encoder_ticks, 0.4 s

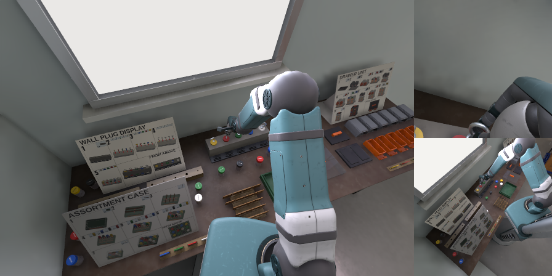R joints -19 47 109 -14 15, 596 208 148, -2 16 -99, 99 12 0, 0, tips 15 37 125, 16 52 126, 7 45 64. Torso joints 768. Base. Camera 11 188 910, 56 12 -82, 21 -98 0
1834,2577,3289,1891,2222,0,15,37,125,16,52,126,7,45,64,768,0,0,2048

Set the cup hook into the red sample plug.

1833,2600,3280,1877,2222,0,16,45,123,18,45,124,7,45,64,768,0,0,2048
